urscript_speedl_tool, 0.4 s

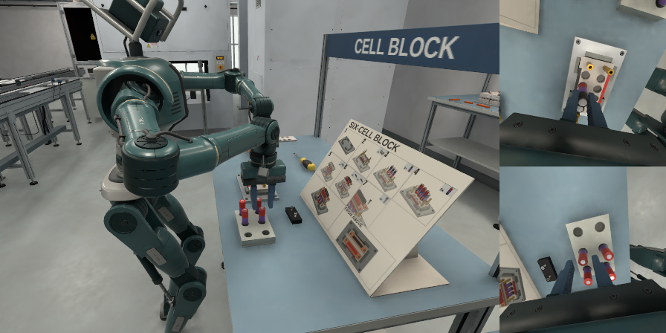R 32 402 630, 0 100 0, -98 0 -18, 34. L 38 397 870, 0 100 0, -98 0 -19, 17. Base. Camera 484, 0 42 91, 100 1 0

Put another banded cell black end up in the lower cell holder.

speedl(in_tool([-0.002, 0.000, 0.052, 0.00, 0.00, 0.00]), a=5) # right
rq_move(177) # right
speedl(in_tool([0.000, 0.000, 0.035, 0.00, 0.00, 0.00]), a=5) # left
rq_move(255) # left
set_base([0.000, 0.000, 0.000])
